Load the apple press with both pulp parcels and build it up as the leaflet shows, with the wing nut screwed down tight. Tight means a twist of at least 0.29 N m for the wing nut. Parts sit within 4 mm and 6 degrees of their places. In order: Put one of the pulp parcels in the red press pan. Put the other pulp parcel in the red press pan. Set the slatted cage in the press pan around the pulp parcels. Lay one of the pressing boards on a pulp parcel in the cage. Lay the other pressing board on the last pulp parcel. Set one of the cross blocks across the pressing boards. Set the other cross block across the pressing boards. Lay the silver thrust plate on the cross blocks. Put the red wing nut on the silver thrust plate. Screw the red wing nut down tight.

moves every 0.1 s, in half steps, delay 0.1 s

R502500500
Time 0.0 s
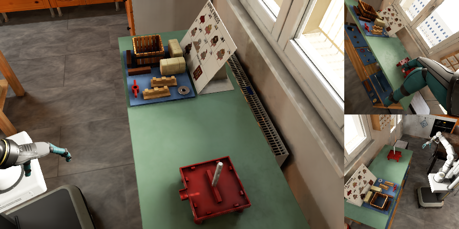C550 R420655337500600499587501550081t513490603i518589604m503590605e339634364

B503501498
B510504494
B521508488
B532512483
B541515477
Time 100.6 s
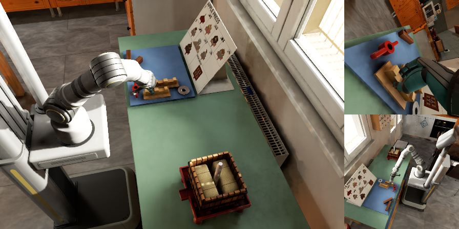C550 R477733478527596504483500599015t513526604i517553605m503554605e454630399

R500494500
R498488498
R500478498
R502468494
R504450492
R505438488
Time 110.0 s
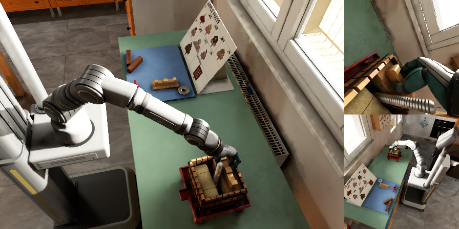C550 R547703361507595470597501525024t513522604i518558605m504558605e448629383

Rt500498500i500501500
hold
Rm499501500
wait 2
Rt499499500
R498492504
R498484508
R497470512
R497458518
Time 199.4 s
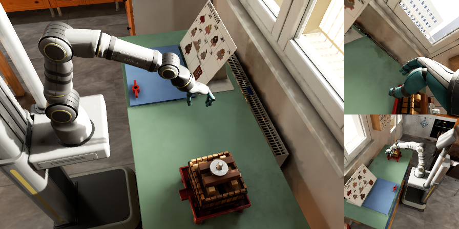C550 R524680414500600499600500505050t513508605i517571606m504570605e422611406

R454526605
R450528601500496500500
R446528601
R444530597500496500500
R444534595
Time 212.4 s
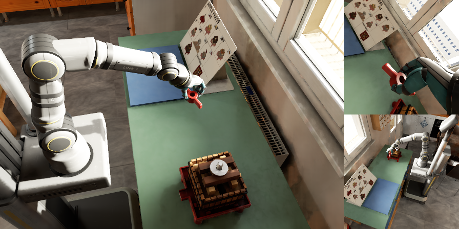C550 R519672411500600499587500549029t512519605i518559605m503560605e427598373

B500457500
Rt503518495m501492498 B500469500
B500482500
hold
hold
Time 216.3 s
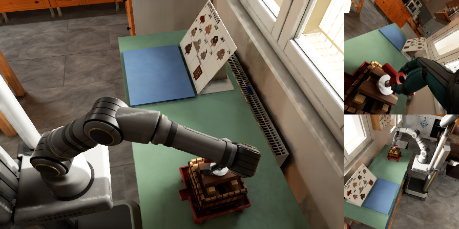C550 R537678354506600501496499600029t513519605i518559605m504560605e464616342

hold
R500500500
R500504500498500502500
R502506502
R502506502
R502506500
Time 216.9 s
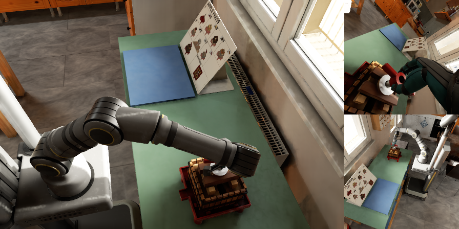C550 R537678354505600500496500600029t513519605i518559605m504560605e465616342

R500506498
R500506498
R500504500
R500504502
R500504502
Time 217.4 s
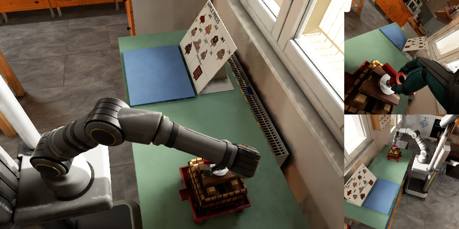C550 R537680354505600500496500600029t513519605i518559605m504560605e465617342

R498504500
R498504500
R498504500
R500504500
R500504500
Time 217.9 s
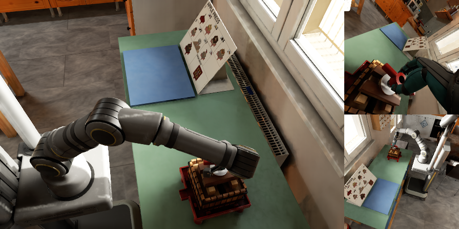C550 R537681354505600500496500600029t513518605i518559605m504560605e465617342

R500504500t500518495i499491498
R500504500
hold
hold
R500506500
R500508500
R500510500
R500510500
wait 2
R500510500500514502500
R500510500500528502500
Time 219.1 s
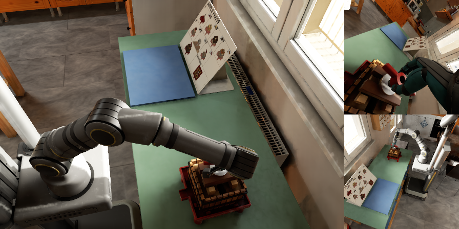C550 R537682354505600500496500600029t512518604i517559605m504560604e465617342

R500510500500540502500
R502510500498542500500
R502510500498544500500t504519495
R502510500500544500500
R502510500500544502500
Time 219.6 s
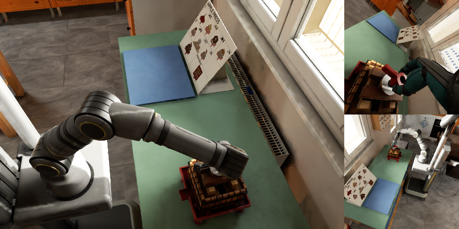C550 R537682355505600498521501598029t510518604i517559605m504560604e460612343

R502510500500544502500
R502510500500544502500
R502510500500544500500
R502510500500546500500
R502510500500546500500
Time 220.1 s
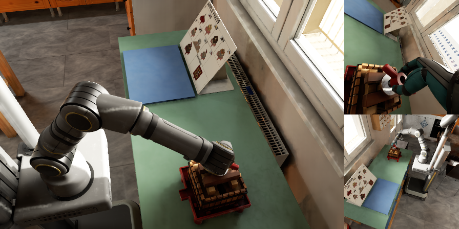C550 R537682355504600497551500586028t511518604i517559605m504560604e454607345

R500510500500544502500t505518495
R500510500500544502500
R502510498498544502500
R500510498498544500500
R500508500500544500500
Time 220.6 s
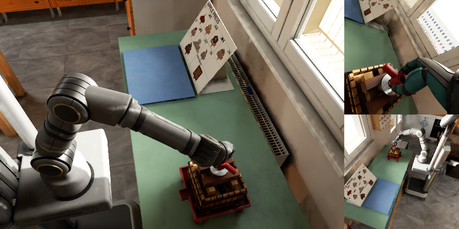C550 R538682355503600496578501562028t513519604i517559605m504560604e447603348

R500508500500544500500
R500510500500546502500
R500510500500544502500
R500510500500544502500
R500510498500544502500
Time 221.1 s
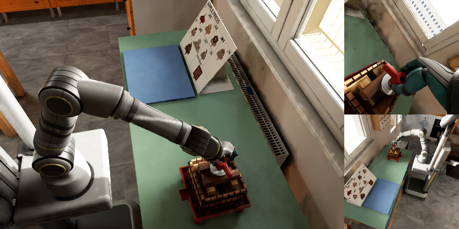C550 R538682355501600495594500534028t513519604i517560605m504560604e443601352

R500510498498544502500
R502510500498544502500
R502510500500544502500
R500510500500546500500e499508550
R500510500500546500500
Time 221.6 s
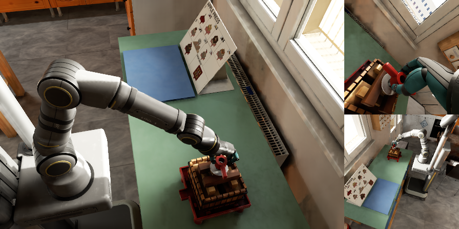C550 R539682355499600495600501502028t513519604i517560605m504560604e441602358

R500510500498542502500
R500510500498530502500
hold
hold
hold
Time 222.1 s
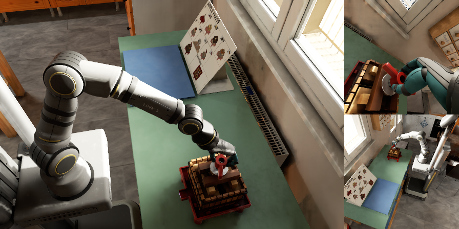C550 R539682355499600495598500480028t513519604i517560605m504560604e441603365

hold
R500510498500516502500
R500510498500530502500
R500510498500540502500
R500510498500544502500
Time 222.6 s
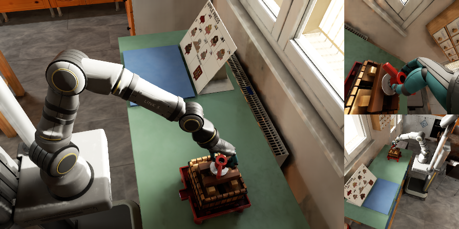C550 R539682354498600495594501467028t513519604i517560605m504560604e441605370

R500508498500544502500
R500508498500544500500
R500508498500544500500t501517496i500489498
R500508498500544500500
R500508498498546502500
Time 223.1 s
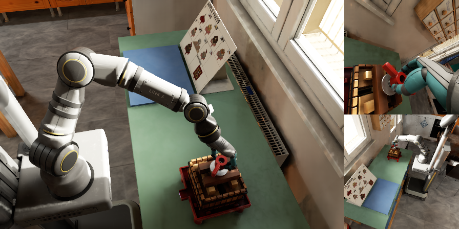C550 R539682354497600496579500439028t513519604i518560605m504560604e443611381

R500508496498546502500
R500508496500544502500
R498508496500544502500
R498508496500544502500
R498508496500546502500
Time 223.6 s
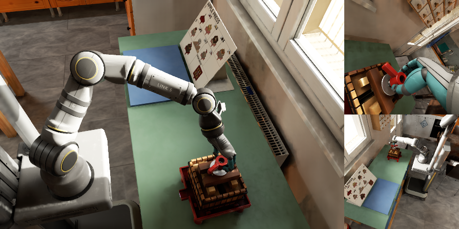C550 R539682353495600497558501418029t513519604i518559605m504560604e447617387

R498508494500546502500
R498508494500546502500
R498510494500544502500
R498510496500544500500
R498510496500544500500
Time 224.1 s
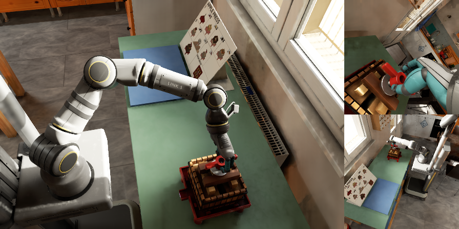C550 R539682353494600499528501404029t513518604i518559605m504560604e453624390

R498510496500544502500
R498510496500544502500
R498510496500546502500
R496510496500546502500
R496508496500546502500
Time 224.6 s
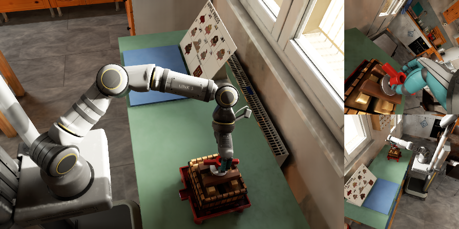C550 R539683353494600500496500400029t513518604i518559605m504560604e460631388

R496508494500544502500
R496508494500542502500
R498510496500530502500
R498508496
hold
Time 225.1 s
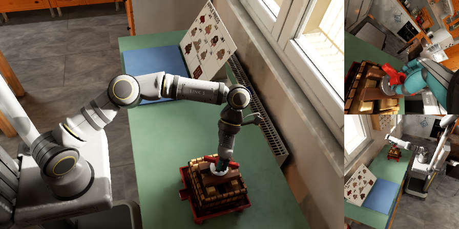C550 R538683352494600502468500405028t513518604i518558605m504559604e468637383

hold
R498510496t501515497i499494499m500496500
Rt500505500i500498500m500499500
R498508496t500499500i500501500m500501500
Rt500499500i500501500
Rt500499500i500502500m500502500
Rt500499500i500503500m500503500
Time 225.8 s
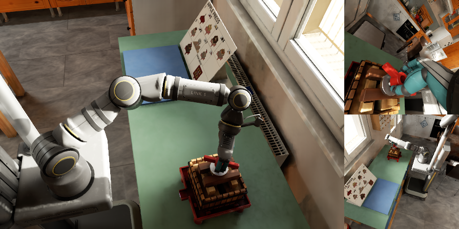C550 R538684352494600502467500405032t514515605i518559605m504560604e468637383

Rt500496500i500507500m500506500
Rt499493499i500508500m500508500
hold
Rt499497500i500504500m499504501
hold
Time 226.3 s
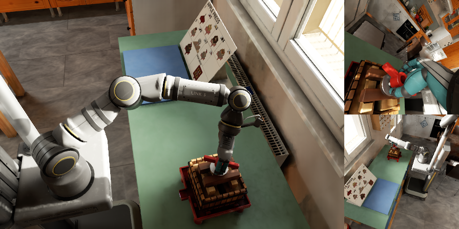C550 R538684352493600502467500405047t513509604i518568605m504568604e468637383

Rt500501500
Rt500501500
R500498498
hold
R500496498
R500494498
R500488498
R500480498
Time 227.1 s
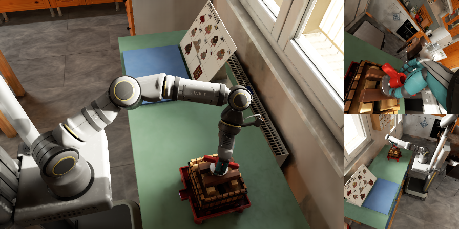C550 R538683352494600502467500405049t513509604i518570605m503570605e468637383

R500466498
R500458498
R500464496502496500500
R500478496502490500500
R500488498502482500500
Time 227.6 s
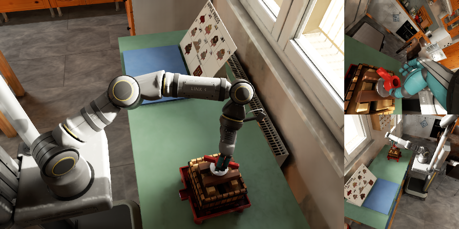C550 R538676351494600502468500405049t513509604i518570605m503570605e468635381

R498490498502476500500
R496486496504470502500
R494486492504464502500e469472518
R493486488506460502500e465468518
R493486486504460502500
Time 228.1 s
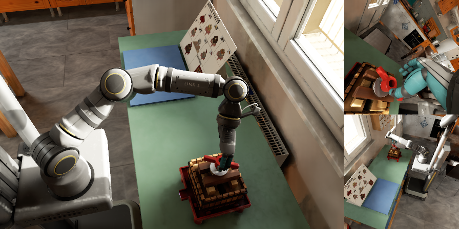C550 R538673350492600504492503400049t513509604i518570605m503570605e462629384

R491488485504460502500
R491492483504460502500
R491494483506458502500
R491494483506458502500
R491494483504458502500
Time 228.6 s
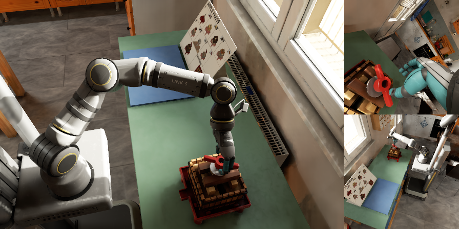C550 R536672348489599504519506402049t513509604i518570605m503570605e456622385

R489496483504460502500
R489498483504460502500
R489498481506460502500
R491498481506458502500
R491498481506460500500
